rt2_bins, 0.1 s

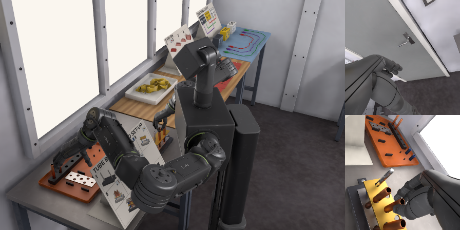R 147 -500 968, 4 0 -100, 100 2 4, 6, tips 12 29 105, 20 47 106, 5 48 105, -9 37 47, -18 35 43. L 493 165 1297, 0 0 -100, -100 0 0, 81, tips 13 10 103, 18 -89 104, 3 -90 105, -11 -90 102, -24 -88 86. Base. Camera 322 1102 2071, -13 -84 -53, -99 12 4

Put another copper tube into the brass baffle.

0 128 128 128 128 128 128 255 128 128 128 128 128 128 128 128 128 128 128 128 128 128 128 128 128 128 128 128 128 0 128 128 128 128 128 128 128 128 128 128 128 128 128 128 128 128 128 128
